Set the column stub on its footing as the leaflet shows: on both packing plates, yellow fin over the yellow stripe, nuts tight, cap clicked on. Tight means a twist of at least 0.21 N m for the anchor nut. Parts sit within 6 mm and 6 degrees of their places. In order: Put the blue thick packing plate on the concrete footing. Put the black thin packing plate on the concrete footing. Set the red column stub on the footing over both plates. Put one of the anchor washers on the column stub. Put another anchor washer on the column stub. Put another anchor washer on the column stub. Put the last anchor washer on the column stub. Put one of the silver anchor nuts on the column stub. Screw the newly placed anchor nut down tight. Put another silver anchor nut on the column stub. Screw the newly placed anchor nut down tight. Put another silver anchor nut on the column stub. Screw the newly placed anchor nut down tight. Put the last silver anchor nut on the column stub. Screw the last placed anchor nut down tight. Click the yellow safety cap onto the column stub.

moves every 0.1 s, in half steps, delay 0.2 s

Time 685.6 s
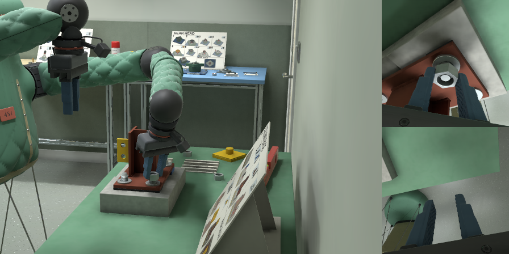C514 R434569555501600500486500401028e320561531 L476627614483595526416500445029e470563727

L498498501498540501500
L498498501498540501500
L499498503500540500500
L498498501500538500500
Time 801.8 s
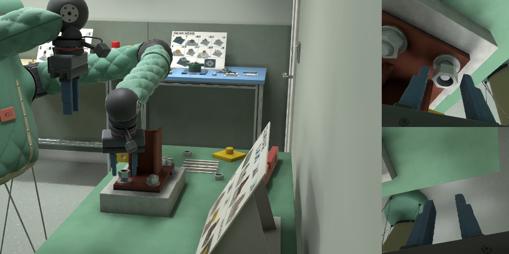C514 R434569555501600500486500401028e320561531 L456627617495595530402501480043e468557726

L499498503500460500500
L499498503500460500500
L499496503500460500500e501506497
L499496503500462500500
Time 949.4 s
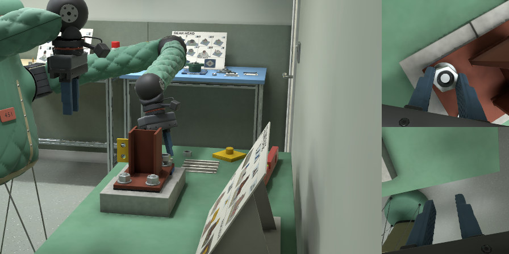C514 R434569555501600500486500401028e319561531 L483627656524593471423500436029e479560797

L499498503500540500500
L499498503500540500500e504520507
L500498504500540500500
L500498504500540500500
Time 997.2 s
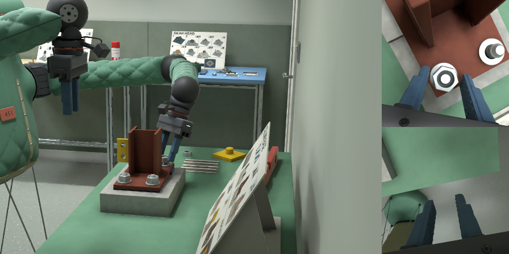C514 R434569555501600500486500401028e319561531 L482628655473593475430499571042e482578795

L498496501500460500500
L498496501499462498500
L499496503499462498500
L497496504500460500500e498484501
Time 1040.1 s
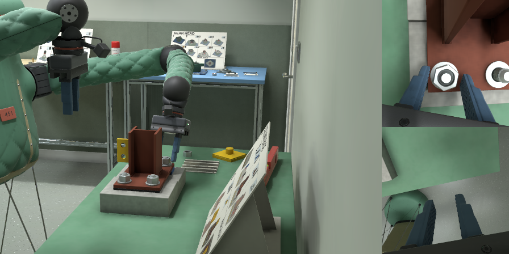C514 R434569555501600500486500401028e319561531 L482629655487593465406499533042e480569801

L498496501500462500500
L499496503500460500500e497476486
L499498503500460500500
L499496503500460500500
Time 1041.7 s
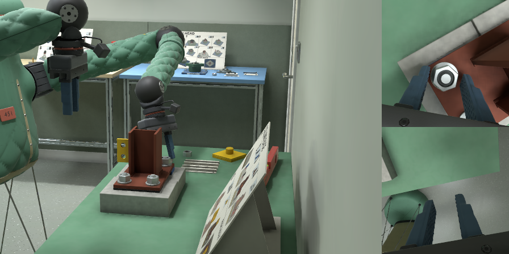C514 R434569555501600500486500401028e319561531 L483629656524593471423500436042e477551795

L499498503500500500495
hold
L499498503499500498496
hold
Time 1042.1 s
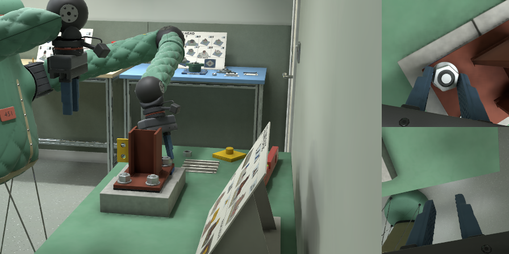C514 R434569555501600500486500401028e319561531 L483629656524593471423500436033e477551795

L499498503500500500496
hold
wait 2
L499498503500518500500
L499498503500534500500
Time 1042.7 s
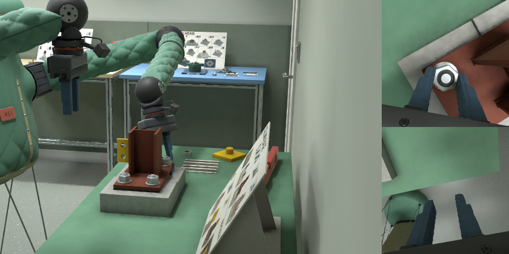C514 R434569555501600500486500401028e319561531 L483629656524593471423500436029e477551795

L499498503500540500500
L499498503500540500500e505524506
L499498503500540500500
L499498503502540499500
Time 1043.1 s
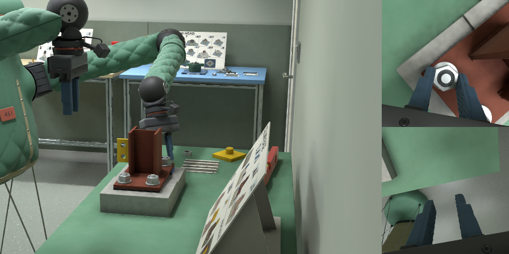C514 R434569555501600500486500401028e319561531 L483629656518593467412500452029e477554798

L499498503502540499500
L499498503500540500500
L499498503500540500500
L499498503500540500500
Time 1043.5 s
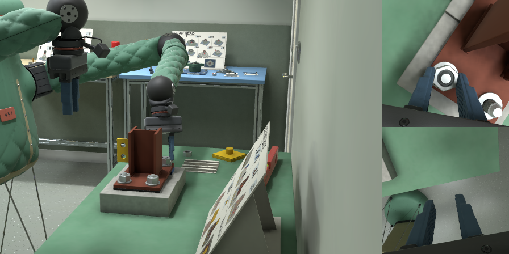C514 R434569555501600500486500401028e319561531 L482629656507593464402500480029e478559801

L499498503500540500500
L499498503500540500500e508530489
L499496503499540498500
L499496503499540498500
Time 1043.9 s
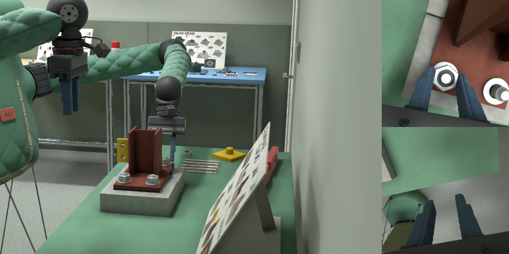C514 R434569555501600500486500401028e319561531 L482629655496593463401499510029e479565802

L499496503500540500500
L499496503500540500500
L499496503500540500500e507524474
L500496504500540500500
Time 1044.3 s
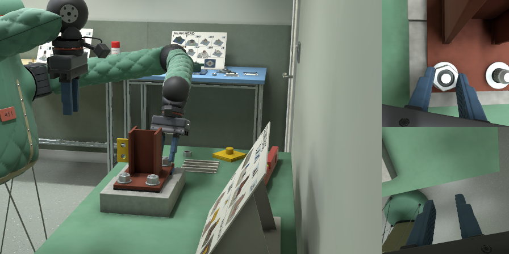C514 R434570555501600500486500401028e319561531 L482629655485593466408499539029e480569801

L500498504500540500500
L500498504500540500500
L499498503500540500500
L501498502500540500500
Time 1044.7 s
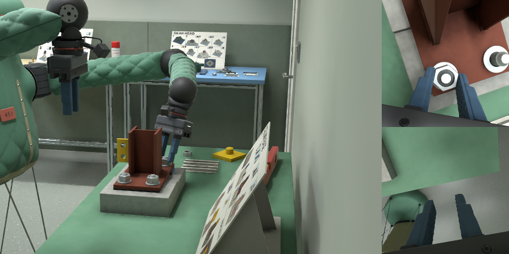C514 R434569555501600500486500401028e319561531 L482629655475593472424499565029e481573797

L501498502500540500500e505514462
L501498502499538498500
L501498502499540498500
L499498503500540500500
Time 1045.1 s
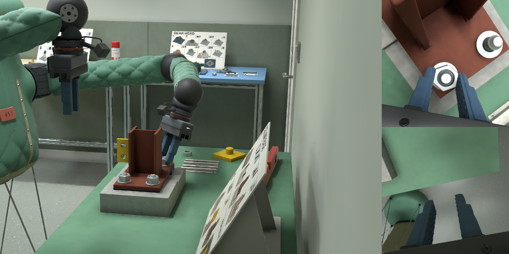C514 R434569555501600500486500401028e319561531 L482629655468593481446499584029e482576792

L499498503500540500500
L499498503500536500500
L499498503499522498500
L499498503499508498500
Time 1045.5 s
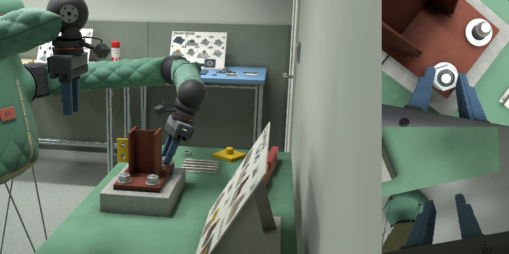C514 R434570555501600500486500401028e319561531 L482629655463593491473499596029e483578787

hold
hold
L499498503500500500514
hold
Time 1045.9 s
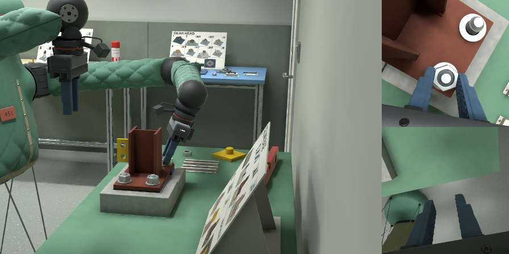C514 R434569555501600500486500401028e319561531 L481629655463593495483499599029e483579785

hold
L499496503
L499496503499492498500
L498496501499476498500e499498507
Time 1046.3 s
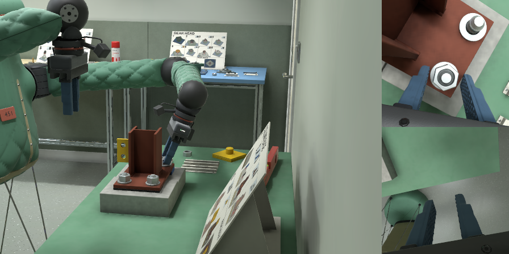C514 R434569555501600500486500401028e319561531 L482630655463593495483499599043e483579785

L497496504500464500500
L497496504498460501500
L498500501498460501500
L501498502500460500500
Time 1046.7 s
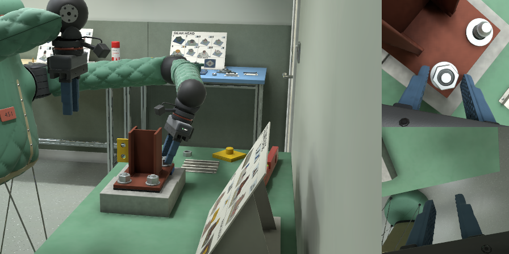C514 R434569555501600500486500401028e319561531 L482629655465593486462499592043e482577789

L498498501500460500500
L498496501500460500500e498490510
L499496503500460500500
L499496503499460498500
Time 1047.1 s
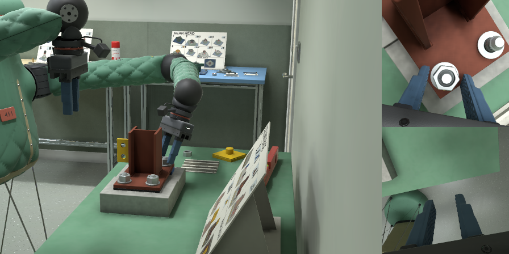C514 R434569555501600500486500401028e319561531 L482630655471593477436499577043e482575794

L497498504499460498500
L499496503498460501500
L499496503498462501500
L499496503500462500500e497482499
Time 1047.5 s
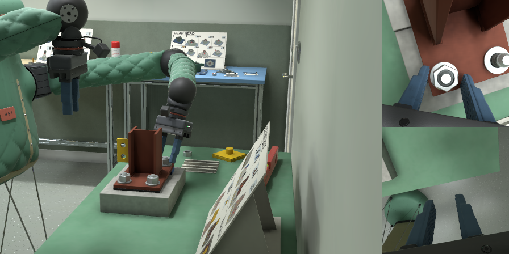C514 R434569555501600500486500401028e319561531 L482630655479593470418500557043e481572798

L498496501499460498500
L498496501499460498500
L497496504500462500500
L499496503500460500500
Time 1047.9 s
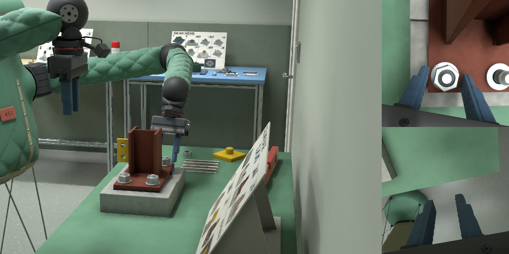C514 R434569555501600500486500401028e319561531 L482630655488593464405500530043e480568801

L500496504500460500500
L499496503500460500500
L499496503499460498500e497478486
L499498503499462498500
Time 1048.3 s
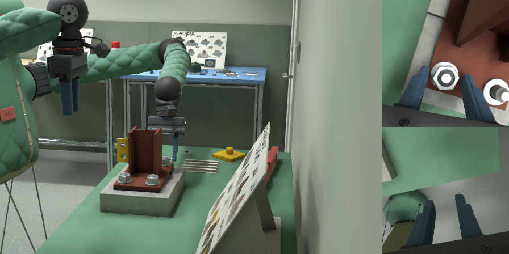C514 R434569555501600500486500401028e319561531 L483629656499593463400499501043e479563802

L499498503500460500500
L499498503500460500500
L496496502500460500500e498478474
L498496501500460500500
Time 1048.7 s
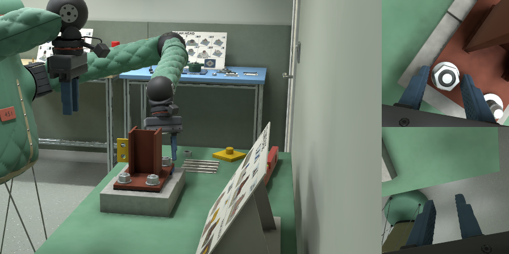C514 R434569555501600500486500401028e319561531 L483630656510593464404500472043e478557801

L499496503500460500500
L499498503500460500500
L499498503499470498500
hold
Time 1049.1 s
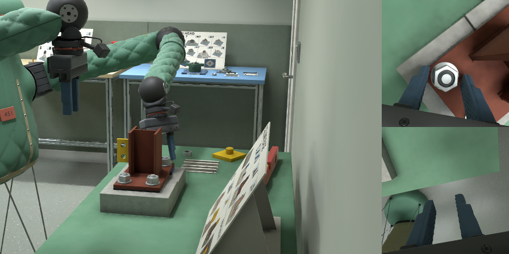C514 R434569555501600500486500401028e319561531 L483630656520593469417499444043e477552797

L498496505500496500500
hold
hold
L498498501502500499496
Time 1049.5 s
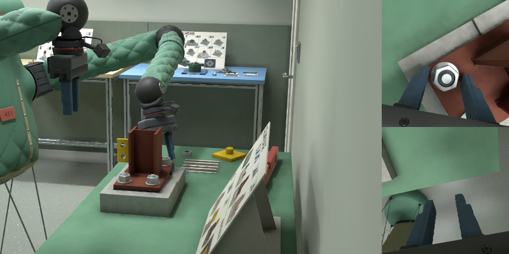C514 R434569555501600500486500401028e319561531 L483629656524593471423500436043e476550795

hold
L496498502500500500496
L497498504498500501496
L497496504500500500496
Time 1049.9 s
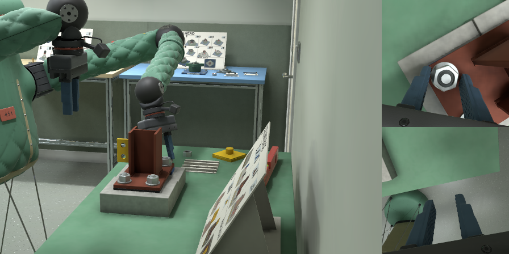C514 R434569555501600500486500401028e319561531 L483630656524593472423500436038e476550795

L499496503
hold
L499498503500500500496
hold
